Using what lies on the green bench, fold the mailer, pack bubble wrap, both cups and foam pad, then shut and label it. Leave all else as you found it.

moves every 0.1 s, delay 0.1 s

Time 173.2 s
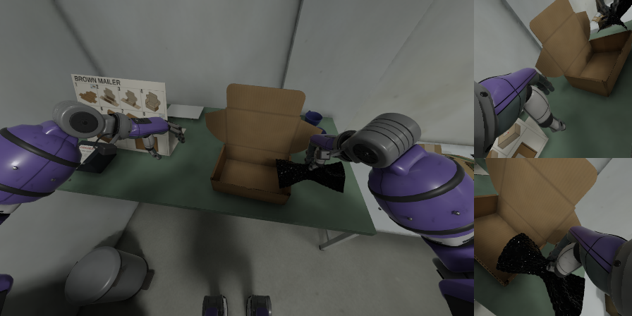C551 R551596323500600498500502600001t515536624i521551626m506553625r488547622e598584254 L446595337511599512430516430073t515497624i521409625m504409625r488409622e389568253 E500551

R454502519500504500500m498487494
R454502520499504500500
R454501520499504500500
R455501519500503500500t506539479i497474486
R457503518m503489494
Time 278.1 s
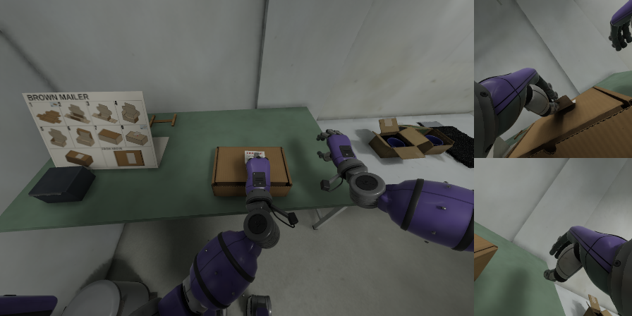C551 R576605348500571571501429571036t515521624i521573626m504572626r487574622e621555246 L518607328500568573500573432000t515459623i524448625m506447625r490457556e459608231 E500551

L500509499486500500500e500499512
L500505500491500500500e500499510
L500502500495500500500e501500504
L500502499e501500501
L500501500
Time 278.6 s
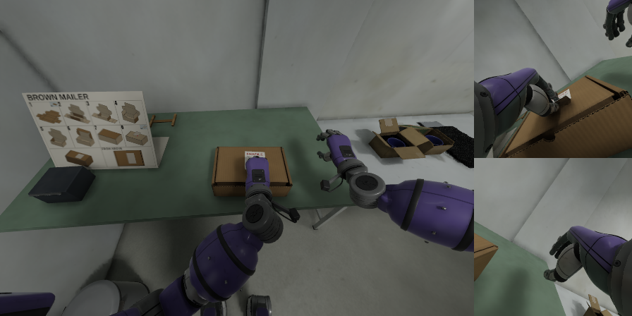C551 R576605348500571571501429571036t515521624i521573626m504572626r487574622e621555246 L518611327500580560500560420000t515459623i524448625m506447624r490457556e459608234 E500551

hold
hold
Lt501492497i499505498m500504498
Lt500497499i500502499m500501499
Lt500501500i500499500m500499500
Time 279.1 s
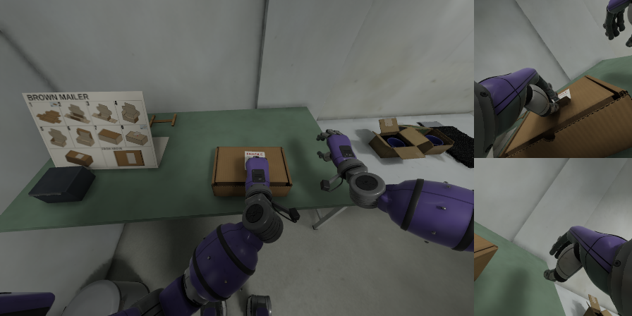C551 R576605348500571571501429571036t515521624i521573626m504572626r487574622e621555246 L518611327500580560500560420000t515459623i524448625m506447624r490457556e459608234 E500551

Lt500501500i500498500m500498500
Lt500502500i500498500m500498500
Lt500502500i500497500m500497500
Lt500504500i500497500m500497500
hold
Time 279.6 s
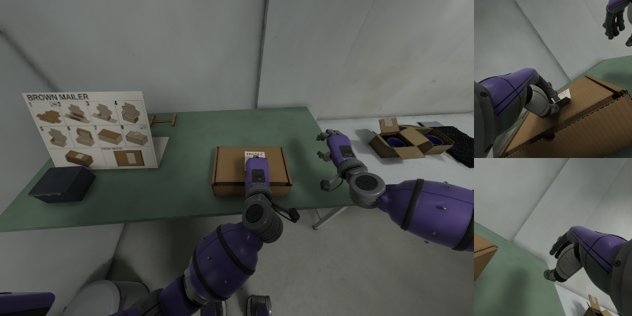C551 R576605348500571571501429571036t515521624i521573626m504572626r487574622e621555246 L518611327500580560500560420003t514462624i524445625m506444624r490457556e459608234 E500551

Lt501503500
Li500499500
L500500500499500500500
L500499502493500500500t501500500e501499511
L500498504488500500500t501499500e501497521
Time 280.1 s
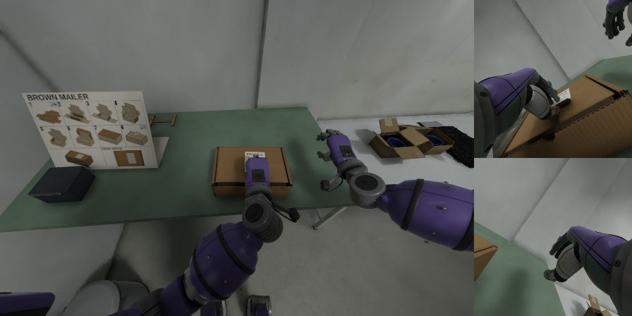C551 R576605348500571571501429571036t515521624i521573626m504572626r487574622e621555246 L518611327500582557501557418008t515465624i524443625m506442624r490457556e459608236 E500551

L501499504485501500500e502496527
L501500504484501500500t501501501i499501500m500499501r500502510e502494528
L500501504484501500500t500500501i499498500r500502507e502493529
L500500505484501500500t500502501i500497500m500497501r500501506e502491530
L499501505484500500500m500498500r500500503e502491529
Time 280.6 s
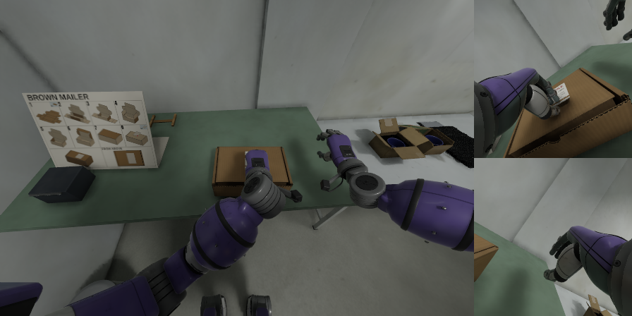C551 R576605348500571571501429571036t515521624i521573626m504572626r487574622e621555246 L518612328500595532499532405010t515466625i524442625m506441625r490459563e460604250 E500551

L500501505484500500500t500502500i500497500m500497500e502489529
L500502505485500500500t500502500i500497500e502488527
L500502505485500500500t500502500m500498500e501487527
L500502505485500500500t500502499i500497500m500498500e501487526
L500502505485500500500t500502499m500498500e501486525
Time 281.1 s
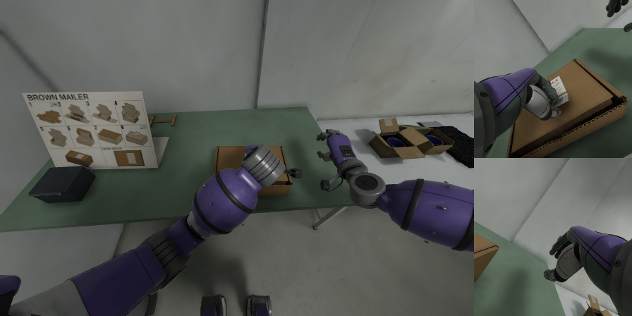C551 R576605348500571571501429571036t515521624i521573626m504572626r487574622e621555246 L518613330500600505499505400019t515471625i524437625m506437625r490459566e461598265 E500551

L500502504486500500500t500502499i500498500m500498500e500486522
L500503503487500500500t500503500i500497500m500497500e499486521
L500504502488500500500m500497500e498487520
L500504502489500501500t500505500i500495500m500496500e498488518
L499504498t500507500i500490501m500491500e495493510
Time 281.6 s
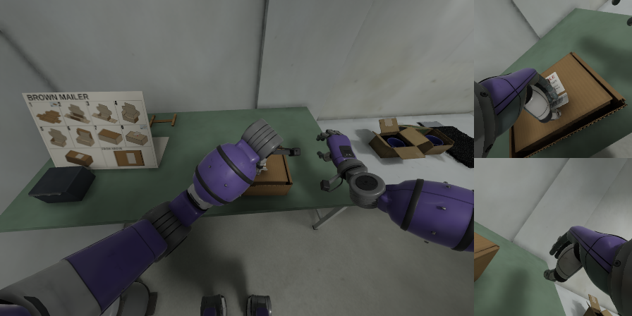C551 R576605348500571571501429571036t515521624i521573626m504572626r487574622e621555246 L518613330500599484499484401024t515474624i523436624m506434625r490459566e460592274 E500551

L499505494500500500500t500502500m500493501e492499501
L499505492502500500500t500506500i500485501m500488501e492504496
L499504491502500500500t500502500m500491501
L499504491500500501500t500507500i500483500m500487500
L499502493t500503501i501488501m500492501e496500501
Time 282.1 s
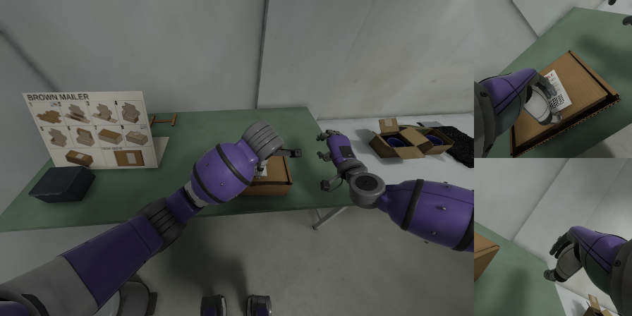C551 R576605348500571571501429571036t515521624i521573626m504572626r487574622e621555246 L518613328500599485499485401043t515480624i523424625m506422625r490459566e458591276 E500551

L499498502504500500500t500508500i500485500m500490500e493498503
L499495512510500500500t500504500m500494501
L500496524511500500500t500508500i500488499m500494500
L501500530509500500500t500511500i500496500m500495500
L501506522507500500500i500501501m500497500
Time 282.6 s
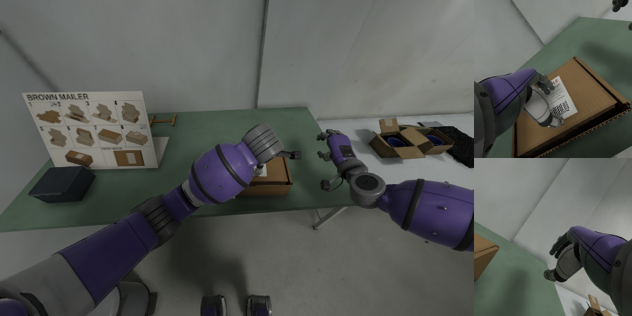C551 R576604348500571571501429571036t515521624i521573626m504572626r487574622e621555246 L518611334500600496499496400068t515490624i524405625m506410625r490459566e455590277 E500551

L501510510505500499500m500499500
L500509502
L500507500i500501500
hold
Li500501500m501499501
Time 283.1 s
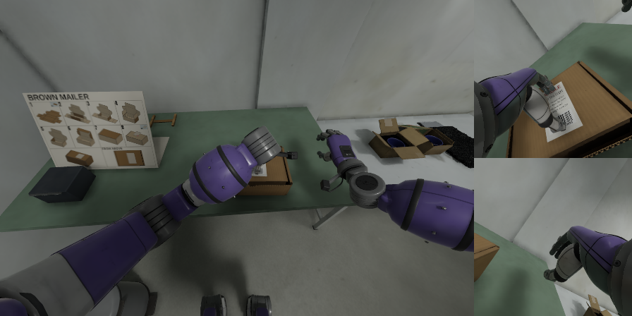C551 R576605348500571571501429571036t515521624i521573626m504572626r487574622e621555246 L518613339500600503499503400075t514498624i523408625m506410624r490459566e455590278 E500551

Lt501500500
Lm501498502
L500505499
L500498499m501497502
L497489499499500500500
L484478501504500500500
L469472502508500500500t500499500m500501499e471497502
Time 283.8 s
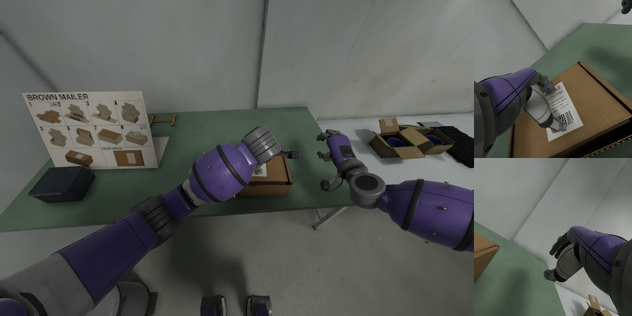C551 R576605348500571571501429571036t515521624i521573626m504572626r487574622e620555246 L517610338500600504499504400076t515498624i523408625m507407626r490459566e453589278 E500551

L458474499511500500500e459499496
L454480496511500500500e455502489
L452487494511500500500e452503482
L453492494511500500500i500501500m499501500e452502478
L450495493511500500500e448499473
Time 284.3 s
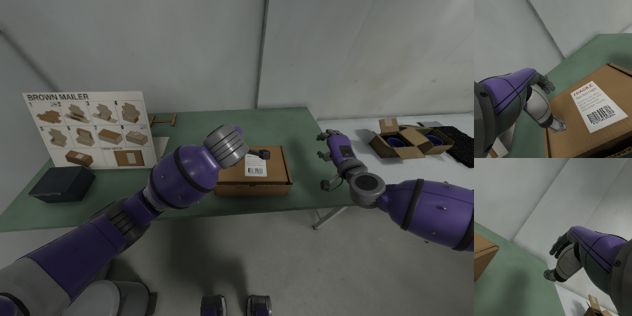C551 R576605348500571571501429571036t515521624i521573626m504572626r487574622e620555246 L495599338500597524499524403075t515498624i523409625m507408625r490459566e429590271 E500551

L450497492511500500500m500501500e448496468
L450496491511500500500e448491464
L452495491511500500500e450485463
L452495491511499500500e451479462
L452494492510499500500
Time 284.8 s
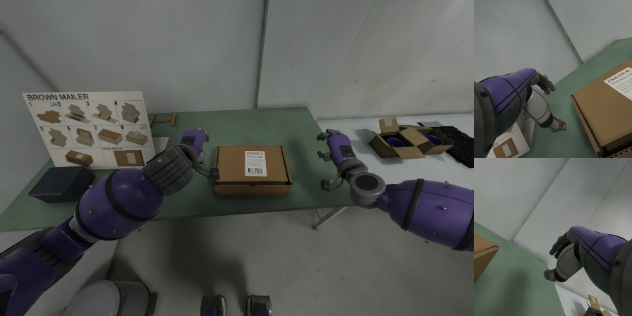C551 R576605348500571571501429571036t515521624i521573626m504572626r487574622e621555246 L468596334501590543499543410074t515498624i523409625m507409625r490459566e402584253 E500551

L454495494506500500500
L460496496
L474497497
L486498498
L495499500
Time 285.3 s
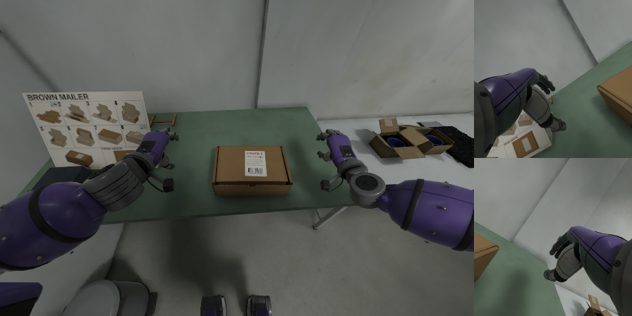C551 R576604348500571571501429571036t515521624i521573626m504572626r487574622e621555246 L449594332501587550499550413074t515498624i523409625m507409625r490459566e387571242 E500551

hold
hold
L500501500
hold
hold
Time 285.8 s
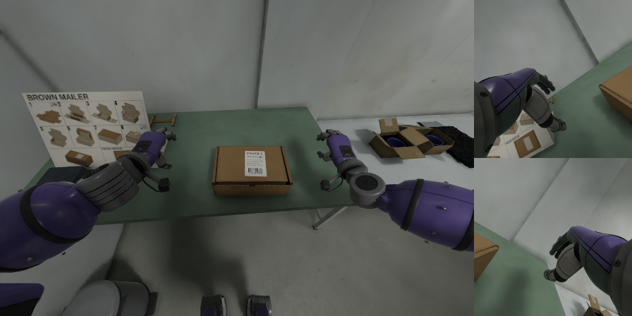C551 R576605348500571571501429571036t515521624i521573626m504572626r487574622e621555246 L448594332501587550499550413074t515498624i523409625m507409625r490459566e386570241 E500551

hold
hold
hold
hold
hold
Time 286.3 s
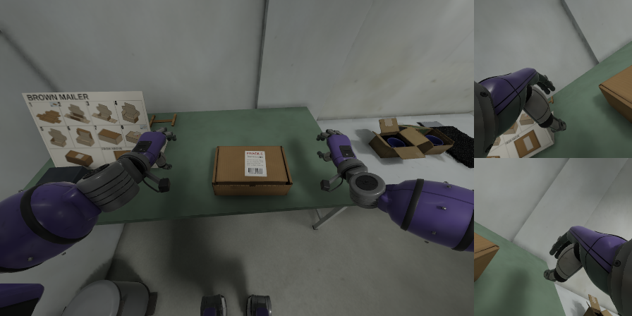C551 R576605348500571571501429571036t515521624i521573626m504572626r487574622e621555246 L448594332501587550499550413074t515498624i523409625m507409625r490459566e386570241 E500551

done
